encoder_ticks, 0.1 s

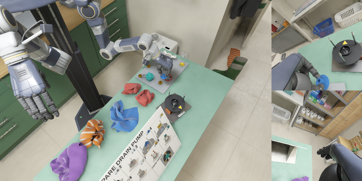R joints -38 82 23 81 -44 -116 -9, 544 -59 527, 0 0 -100, 100 0 0, 96, tips 15 -12 123, 21 106 124, 4 106 125, -13 107 122, -28 104 102. L joints 63 10 -26 108 -3 -81 11, 387 469 170, 0 0 -100, -67 -75 0, 4, tips 15 -31 124, 16 -57 126, 7 -45 64, -10 -41 58, -21 -41 52. Torso joints 762. Base. Camera 929 82 966, -54 20 -82, 44 90 -7
1614,2987,2309,2973,1545,731,1948,96,15,-12,123,21,106,124,4,106,125,-13,107,122,-28,104,102,2770,2160,1752,3279,2015,1130,2178,4,15,-31,124,16,-57,126,7,-45,64,-10,-41,58,-21,-41,52,762,0,0,2048

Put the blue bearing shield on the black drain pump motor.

1614,2987,2309,2973,1545,731,1947,96,15,-12,123,21,106,124,4,106,125,-13,107,122,-28,104,102,2723,2272,1693,3209,2016,1091,2290,0,15,-39,122,17,-50,123,7,-45,64,-10,-42,58,-21,-41,52,762,0,0,2048
